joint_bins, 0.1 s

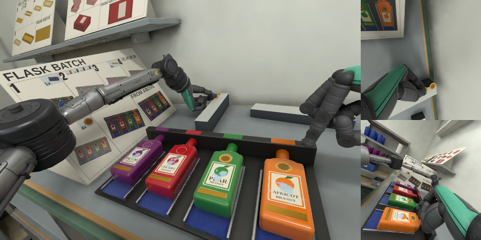R joints 129 58 -92 113 -33 38 146, 489 -5 120, -5 57 -82, 28 80 54, 0, tips 21 44 80, 17 48 125, 6 44 75, -10 40 67, -22 39 60. L joints 127 40 -103 57 -71 54 -49, 816 242 62, 64 -71 -29, -14 -48 87, 0, tips 15 -39 125, 17 -52 126, 6 -44 69, -10 -40 61, -21 -39 55. Torso joints 89. Base. Head 29 7. Camera 246 45 269, 77 47 -42, 45 -88 -17

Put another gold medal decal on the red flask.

128 128 128 128 128 128 128 0 128 128 128 128 128 128 128 128 128 128 128 128 128 128 128 128 128 128 128 128 128 128 1 128 128 128 128 128 128 128 128 128 128 128 128 128 128 128 128 128 128 128 128 128
